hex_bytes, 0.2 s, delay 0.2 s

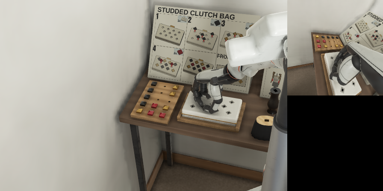R 133 988 1064, -16 98 -14, -51 4 86, 5, tips 25 47 155, 26 83 156, 9 64 89, -14 61 80, -31 59 72. Camera 1026, -6 65 76, 100 9 0

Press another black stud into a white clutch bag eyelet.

80F7FF7C9800800800EFD7FF7E680080382180480080080080D7F9803800800800
